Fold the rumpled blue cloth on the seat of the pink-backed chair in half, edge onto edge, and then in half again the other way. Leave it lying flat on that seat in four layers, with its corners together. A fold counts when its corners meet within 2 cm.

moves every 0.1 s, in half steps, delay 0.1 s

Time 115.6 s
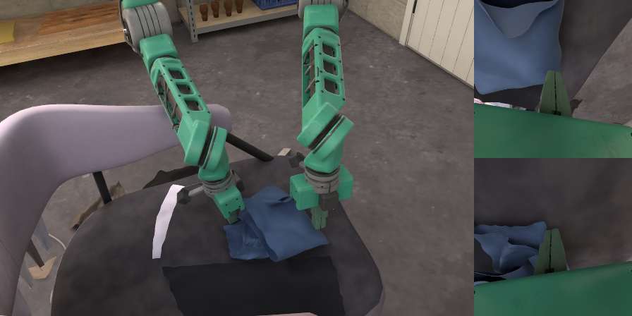C540 R483682403514599507455500589000e438595482 L528671389501600494597501526000e538582483

L489512535
L491534521
L496546505
L498544496
L498536496
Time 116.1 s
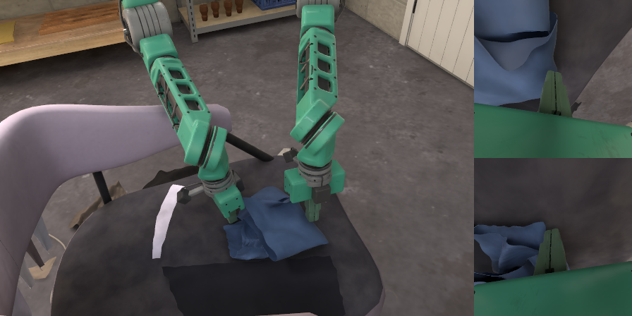C540 R483682403514599507455500589000e438595482 L526677395501600495597500526000e537585488

L500528500
L502522504
L501518506
hold
hold
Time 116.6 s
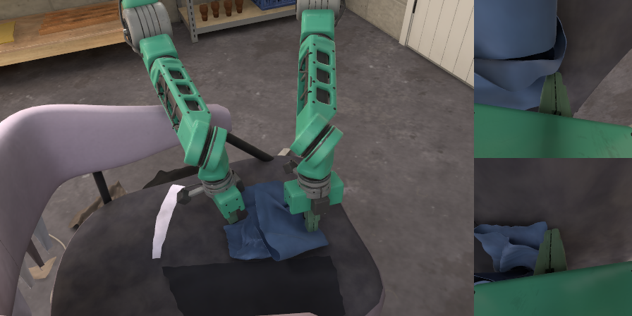C540 R483682403514599507455500589000e438595482 L526682394501600494597501526000e537585485

hold
hold
L502506508
L502492508
L499474507
